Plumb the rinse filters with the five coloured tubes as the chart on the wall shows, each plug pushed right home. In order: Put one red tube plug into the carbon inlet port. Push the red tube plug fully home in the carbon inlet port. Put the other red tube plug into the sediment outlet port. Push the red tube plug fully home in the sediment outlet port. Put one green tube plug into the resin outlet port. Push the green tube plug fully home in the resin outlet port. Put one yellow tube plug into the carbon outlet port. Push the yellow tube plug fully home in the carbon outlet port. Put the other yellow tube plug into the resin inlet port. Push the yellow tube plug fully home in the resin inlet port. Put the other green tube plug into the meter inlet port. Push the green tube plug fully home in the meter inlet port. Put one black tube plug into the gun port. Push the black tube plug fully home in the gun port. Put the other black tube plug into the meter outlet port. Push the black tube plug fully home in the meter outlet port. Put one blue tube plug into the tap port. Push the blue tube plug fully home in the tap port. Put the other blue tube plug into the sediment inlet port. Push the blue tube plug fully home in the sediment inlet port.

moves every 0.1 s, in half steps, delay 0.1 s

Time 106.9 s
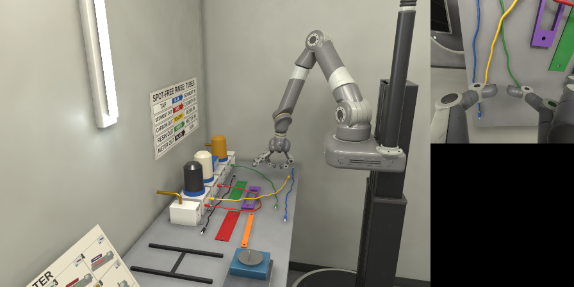C517 R578669664495600509403493524016t500479658i530624658m500518660r470625657e622510651

R566542556498528498500
R547546539498516498500
R528538524e500528526
R515522511e493516514
R506510504502500500500e492506505
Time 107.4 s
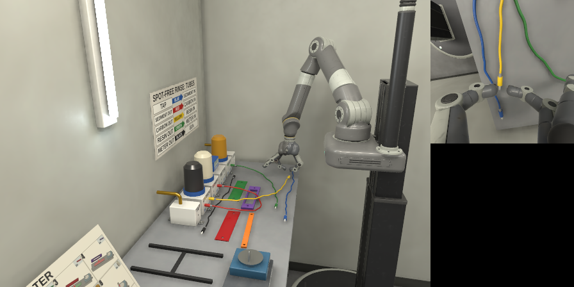C517 R596680677498600506412496547016t500479658i530625657m500518660r470625657e629517660

hold
hold
hold
hold
R496520500t500496500m500504500
R494540500500498500500
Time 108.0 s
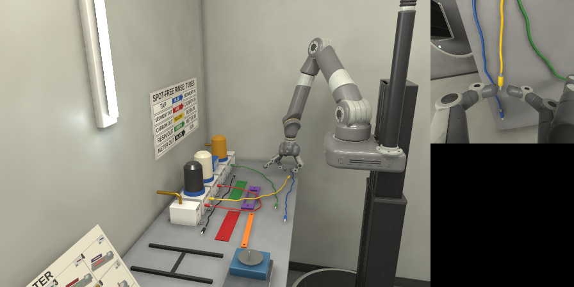C517 R596680678498600507412495547016t500479658i530625657m500518660r470625657e628518661

R494548502t500497500
R496544504
R500532500
R500518500
R500508500
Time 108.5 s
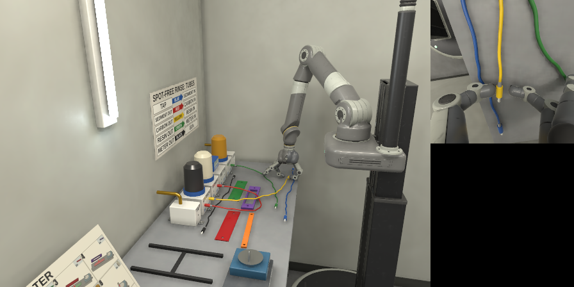C517 R595691678498600506411495546023t500476658i530625657m500522660r470625657e618526665

hold
R498504502
hold
hold
Rt500504502m500496500
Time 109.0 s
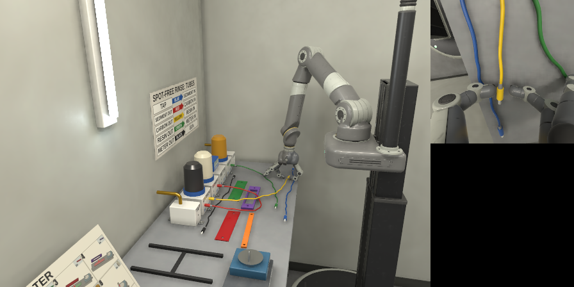C517 R595692678499600506411496546023t500476657i530625657m500522660r470625657e617527665

Rt500505501m500495500
Rt500505501m500495500
Rt500499501m500495500
Rm500495500
Rt500498500m500495500
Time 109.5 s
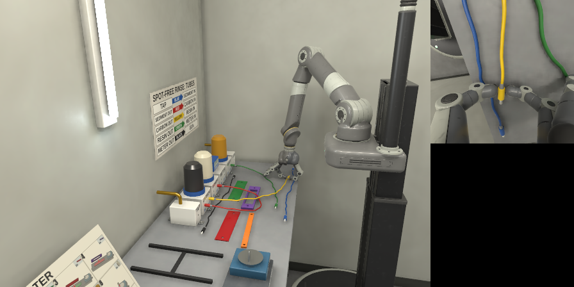C517 R596692677499600506412496546015t500479658i530625657m500517660r470625657e617527665

Rm500495500
Rm500495500
Rm500495500
Rt500501501m500499499
Rt500508498i500497502m500490494r500498502
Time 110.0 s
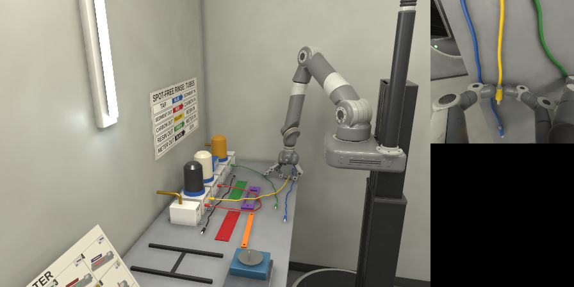C517 R595692678499600506411496546009t500477657i530625657m500510661r470625657e617527665

Rt500514495i500494505m500481487r500494505
Rt500518491i500493506m500475482r500491508
Rt500518491i500492506r500492507
R496500504i500492506m500476483r500492506
R496490502i500492506r500492506
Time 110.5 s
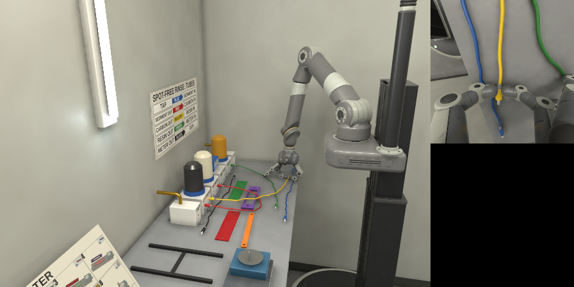C517 R595692678498600506412496546005t500480656i530621660m500508659r470617664e617527665

R498478502t500517491i500492506m500475482
R500466500t500517491i500492506m500474482r500498501
R502462498i500492505
R502474498t500517491i500492505
Ri500492505r500497502
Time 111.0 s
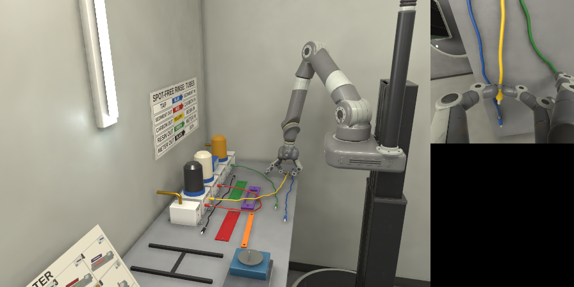C517 R595685678498600507412495546004t500481657i530608669m500509660r470608670e621522662

Ri500492505r500495503
Ri500492504
Ri500509494r500508495
Ri500515490r500513491
Ri500515490
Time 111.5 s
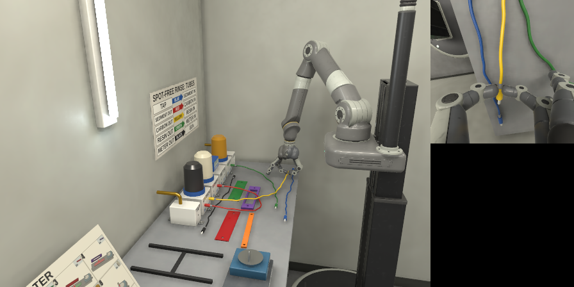C517 R595685678498600507411495546004t500481657i530601674m500509660r470606672e622521662

Ri500515489r500506495
Rr500506495
Ri500508494
Ri500506495
Rr500506495
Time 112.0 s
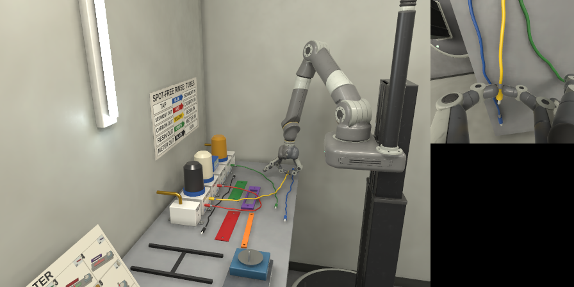C517 R595685678498600507411495546004t500481657i530625657m500509660r470614666e622521662

hold
hold
R498472500500498500500
R492444503500494500500
R480424507502480498500
R465420510504464498500
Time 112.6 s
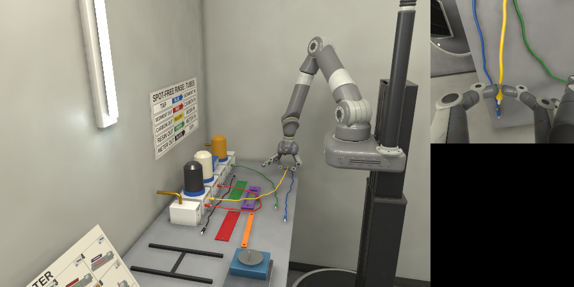C517 R594676678498600507410495543004t500481657i530626655m500509660r470615665e627517659

R449434511504452496500
R443452512504446496500
R443460514504446496500
R445460512506446498500e508498499
R443464512506446498500
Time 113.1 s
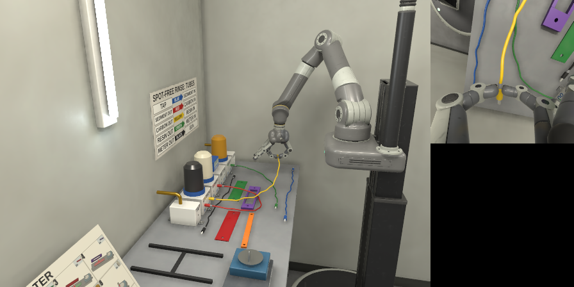C517 R579661681497599510400498496004t500481657i530626655m500509660r470615665e634510654

R443472512504446496500
R441486512502446496500
R439500514500446498500
R437512516500446498500
R433522518498446496500
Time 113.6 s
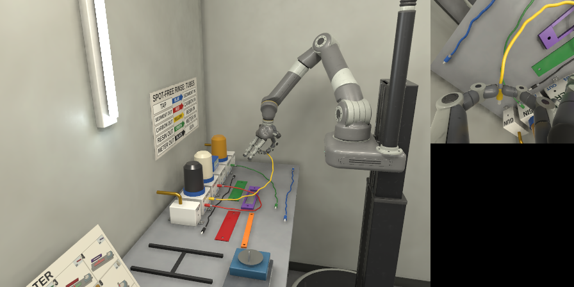C517 R565656684495599511413501451004t500481657i530626655m500509660r470615665e633514658

R431530519498446496500e473562546
R433534518498446498500
R433536516498446498500
R431538515498448496500
R429548515498450496500
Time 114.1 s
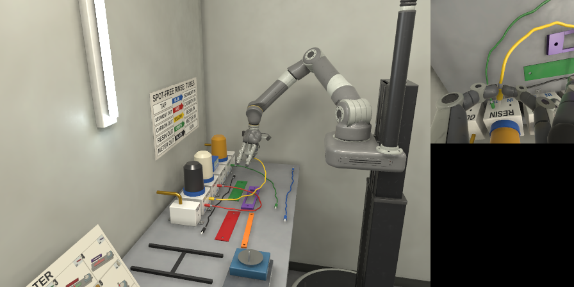C517 R545665689494600504454501411004t500481657i530626655m500509660r470615665e624531669

R429560517498456498500
R443572514500472500500e449582517
R460574509e459572511
R470552508502498502500e468548504
R474522508e478526501
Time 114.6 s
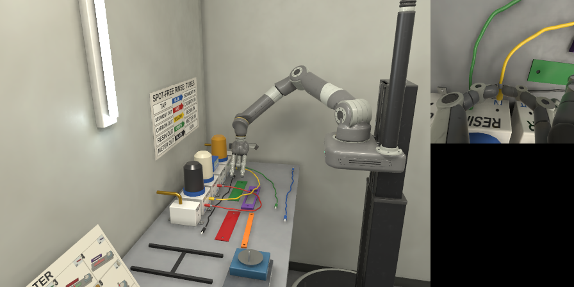C517 R529683692496600501479500402004t500481657i530626655m500509660r470615665e610553675

R484506505
R494500502
hold
hold
R500500500
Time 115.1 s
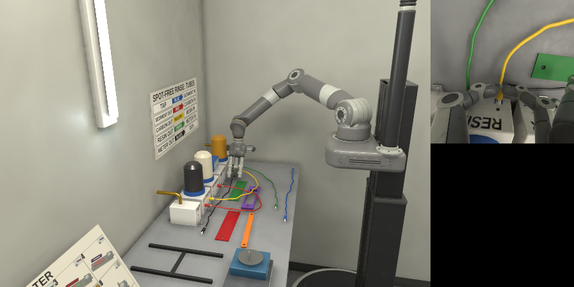C517 R526685693495600502479501402004t500481657i530626655m500509660r470615665e607556675

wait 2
R498500500
R496500500
R492500503
R490500503
R490500503
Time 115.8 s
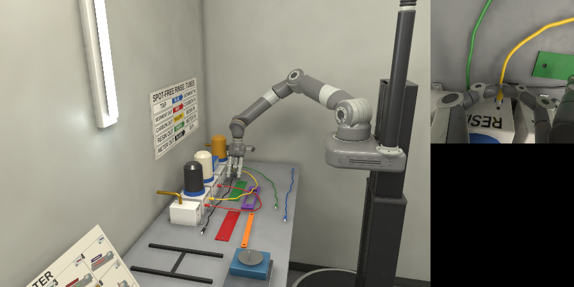C517 R525685694495600502479501402004t500481657i530626655m500509660r470615665e606557675

R490498503
R490498503
R490498503
R490498503
R490498503
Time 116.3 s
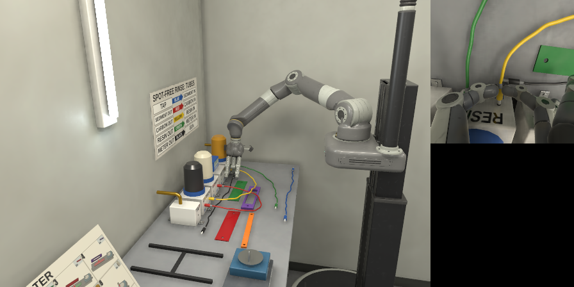C517 R522685695495600502479501402004t500481657i530626655m500509660r470615665e604558674

R488498503
R488498501
R488496501
Rr500506495
R500500500
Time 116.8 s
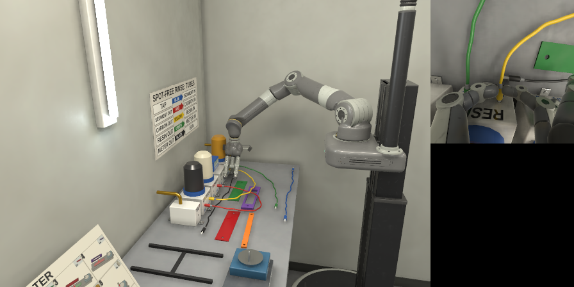C517 R521684695495600502479501402004t500481657i530626655m500509660r470615665e603559674

hold
Rr500506495
Rr500506495
hold
hold
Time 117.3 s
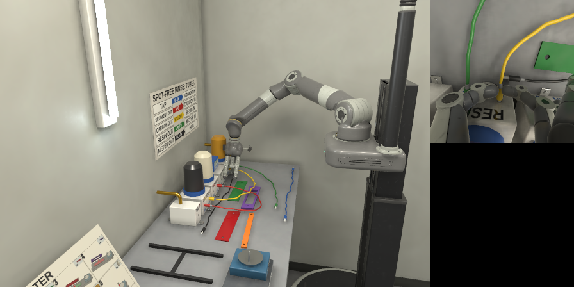C517 R521684695495600502480501402004t500481657i530626655m500509660r470621660e603559674

R500500498t500509495m500484491
Rt500501500m500498500r500498501
Rt500499500m500501500r500498502
Rt500497499m500502499
Rt500496499m500503499r500499501
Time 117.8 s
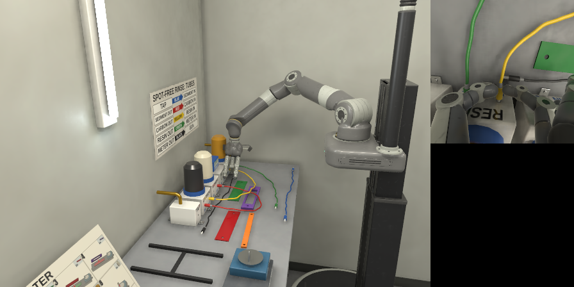C517 R521684695495600502479501402007t500480658i530626655m500510661r470621660e603558674

Rt500493500m500509499r500501500
Rt500496500i500499501m500510499r500502498
Rt500501501m500507500
Rm500502500r500503498
Rt500503500i500499501
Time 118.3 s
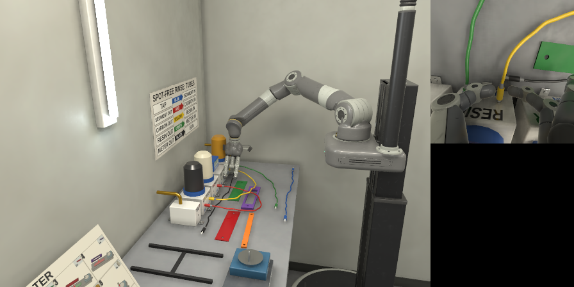C517 R521684695495600502480501402021t500475657i530626656m500520660r470621660e603559674

R502502500500500504500t500502500
R506504500503502516500r500503497
R510504499506502528500r500501499
R514504499506502532500
R514506497506502530500
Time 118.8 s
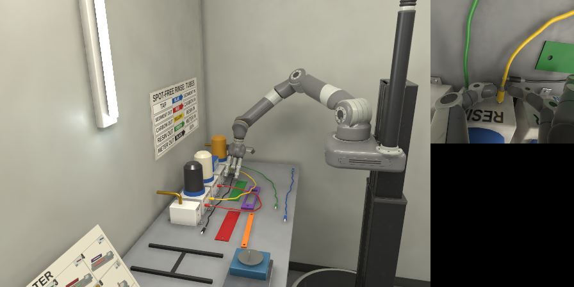C517 R522685695481598505478501402018t500478658i530625657m500520660r470625657e609556676

R512508497506504530500
R508506495504502526500
R506502496501500514500
hold
hold
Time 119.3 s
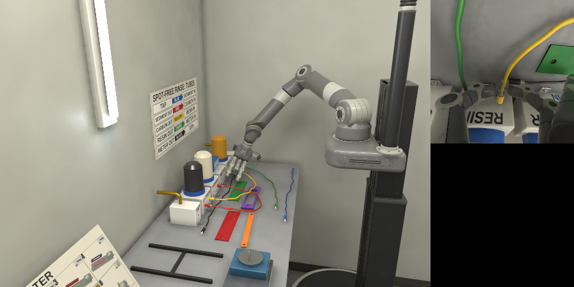C517 R524686694463592509476500403018t500478658i530625657m500520660r470625657e618552678

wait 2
Rt500502500m500498500
Rt500505500m500495500
hold
Rt500504500m500495500
Rt500504500m500495500
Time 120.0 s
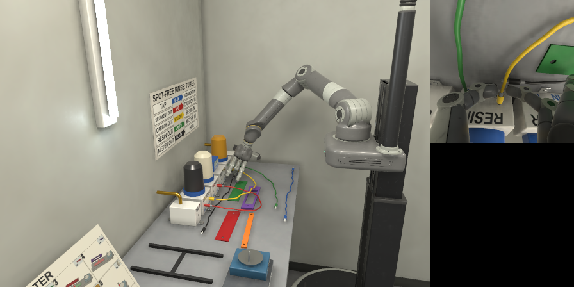C517 R524686694463592509477500403011t500481658i530625657m500516660r470625657e618552678

Rm500495500
Rt500504500m500495500
Rt500499500m500495500
Rm500494499
Rt500506497i500498501m500491495r500498502
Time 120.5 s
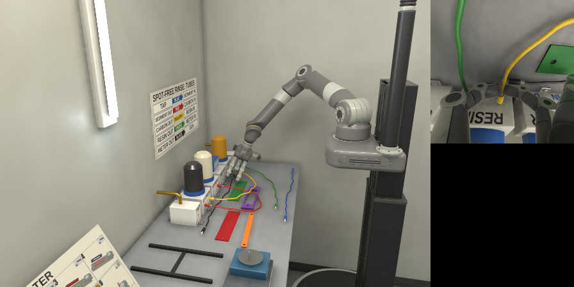C517 R524686694463592509476500403004t500484659i530625657m500512661r470625657e618552678

R500498500t500513492i500495504m500482488r500494505
R496498500t500519488i500493506m500475481r500493506
R494498500i500492506r500492506
R490498501t500517490i500492506r500492506
R488498501i500492506r500492506
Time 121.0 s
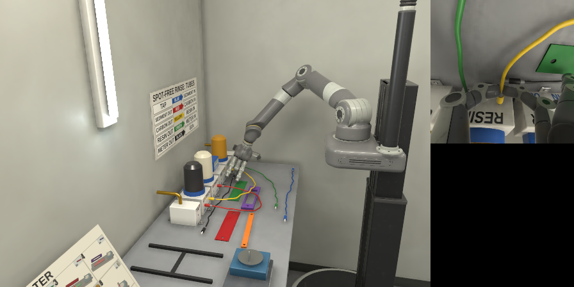C517 R524686694463592509476500403000t500486657i530618663m500509659r470618662e618552678

R488498501i500492505r500492505
R486498503i500492505r500492505
R484498503i500492505r500492505
R482498503i500492505r500492505
R480498501i500492505r500492504
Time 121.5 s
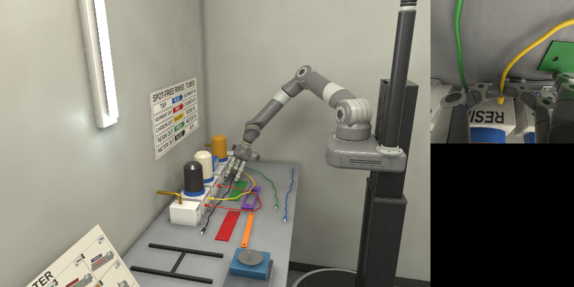C517 R523686695463592509476500403000t500486657i530606671m500510659r470606671e617553678

R480498501i500494503r500493503
R482498501r500494503
R480498503r500493503
R476498504i500498501
R474498506i500497501
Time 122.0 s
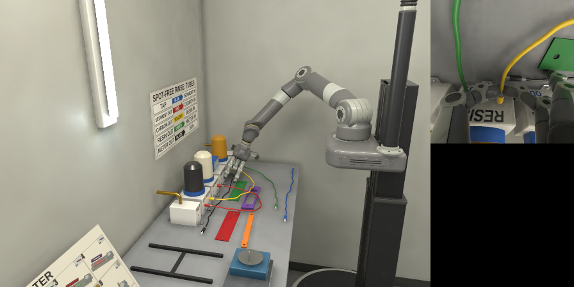C517 R521686695463592508477500403000t500486657i530597675m500510659r470601673e617554678

R472496506m500475484e490510501
R498502500500500500500
hold
hold
hold
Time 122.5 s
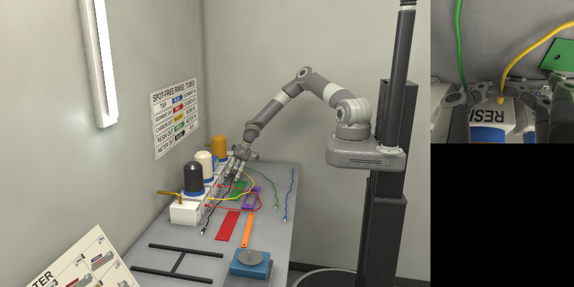C517 R522686695462592508478499403000t500486657i530594676m500509659r470597675e618554679

hold
hold
R496502500t500516491
R502498498t500511493i500506497m500482488r500505498
R512472495500500496500t500502498i500513494m500496496r500509495
R523442488499500492500t500495500i500522487m500507500r500517491
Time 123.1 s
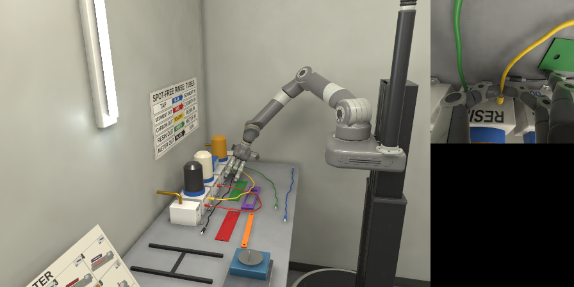C517 R522686695462592508477499403000t500486657i530595676m500509659r470597675e618554678

R542414471499492480500t500494501i500521486m500509501r500522486
R555404450498482472500t500494501i500515489m500510502r500519486
R551440420500466476500i500511491m500505502
R545478393501448482500i500506495
R546496383501442488500e509474485
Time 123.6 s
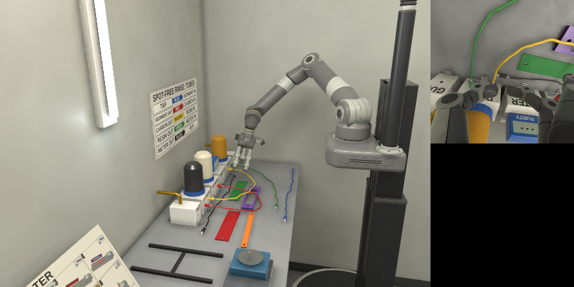C517 R533668684477597504491502400015t500480658i530622660m500518660r470622659e623536672

R549500385501440490500e509478487
R549502385501440490500e499478486
R546504383501440492500e489478483
R544502381501440492500e481478481
R544498381501442490500e473480480
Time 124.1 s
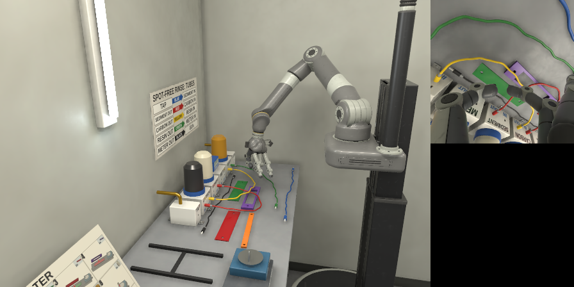C517 R545667655485599497541503409016t500479658i530625657m500519661r470624657e624528668

R542498381501442490500e464484478
R542502381501442492500e456486475
R544506381501442492500e446492471
R546514383501444492500e434502470
R541536397499458492500e422520477
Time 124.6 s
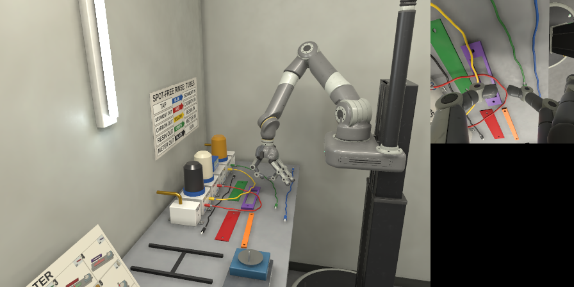C517 R559668619496600495587500450016t500479658i530625657m500519661r470624657e612523660

R533552420500474494500e419540485
R521550451500486498500e437542494
R512536473e462534499
R507520488
R504508496
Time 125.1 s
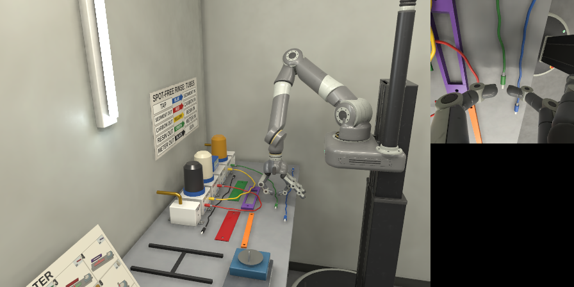C517 R567679601501600495596497472016t500479658i530625657m500519661r470624657e595531657

hold
hold
R504520504t500496500m500503499
R508542505m500504499
R506548504
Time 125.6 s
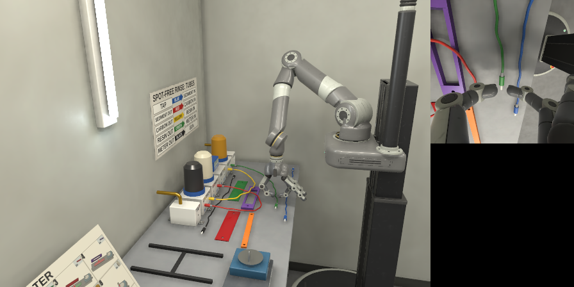C517 R568682600501600495596497472017t500479658i530625657m500519660r470624657e593534657

R504544504m500502500
R502532502
R500520500e493524509
R500508500
R500502500
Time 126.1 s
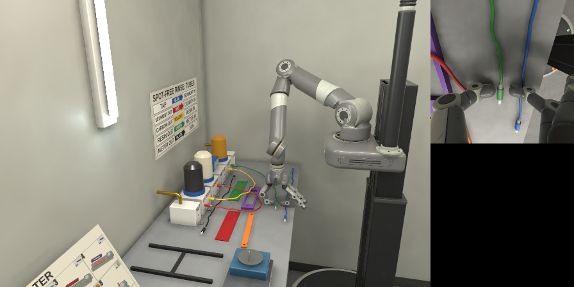C517 R569692601501600495596497472024t500475658i530625657m500523660r470624657e588544660

hold
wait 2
Rt500506500m500495500
hold
hold
Rt500503500m500495500
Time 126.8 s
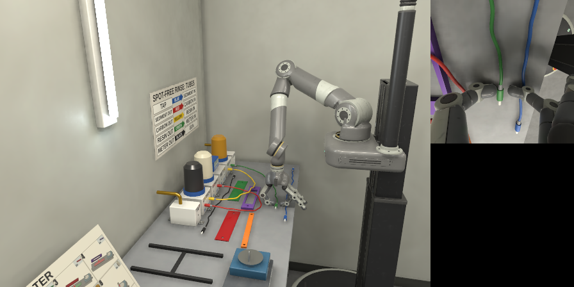C517 R569692601501600495596497472017t500479658i530625657m500519660r470624657e588544660

Rt500503500m500495500
Rt500503500
Rt500504500m500495500
Rt500502498i500498501m500495497r500499501
Rt500507494i500494505m500486491r500496503
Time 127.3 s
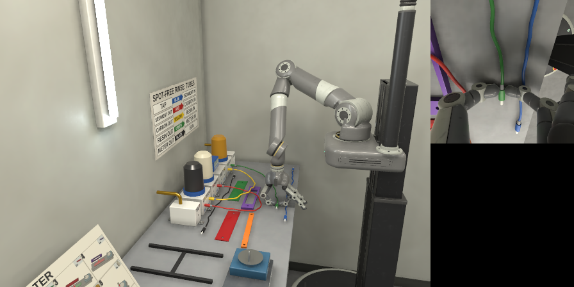C517 R569692601501600495596497472009t500482658i530625657m500515660r470624657e588544660

Rt500513491i500493506m500477484r500494505
Rt500514491i500492506m500477484r500492506
Rt500515492i500492506m500476485r500492506
R500494500i500492506r500492506
R500482498i500492505r500492505
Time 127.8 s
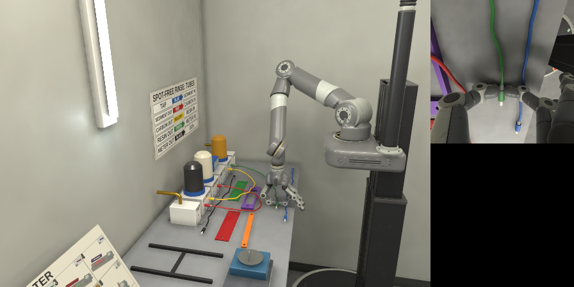C517 R569692601501600495596497472005t500484656i530615664m500512658r470616663e588544660

R500470498i500492505r500492505
R500464498i500492505r500492505
R498468500i500492505r500494504
Ri500492504r500494504
R500498498i500493503r500494504
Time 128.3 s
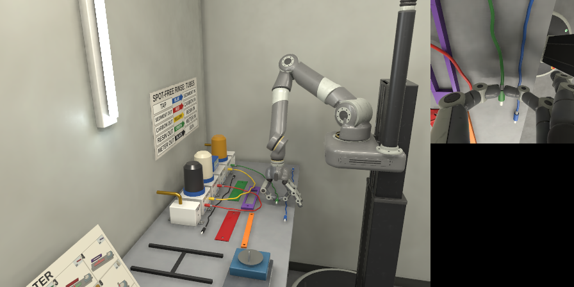C517 R568685601501600495596497472005t500484657i530603672m500512659r470605671e591536657

Ri500495502r500493504
Ri500497502r500493503
hold
Ri500514492r500515491
Ri500516491r500516491
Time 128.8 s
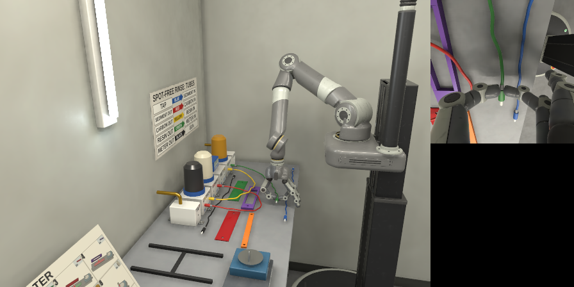C517 R568685601501600495596497472005t500484657i530596676m500512659r470595676e591536657

Ri500516491r500516491
Ri500515490r500514490
Ri500514489r500512491
Ri500508493r500510492
Ri500506495
